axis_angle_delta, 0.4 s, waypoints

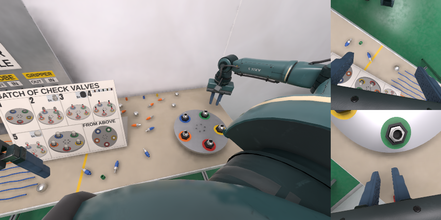R 365 -540 96, -1 1 -100, 79 62 0, 22. L 312 164 266, 0 0 -100, 0 100 0, 110. Base. Head -34 45. Camera 96 -46 531, 59 -40 -70, -56 -83 0

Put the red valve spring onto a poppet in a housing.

right position: 7.9 -9.8 -4.3; rotation: -0.07 -0.04 -1.00 9.6
left position: 0.0 0.0 0.0
base: 0.0 0.0 0.0
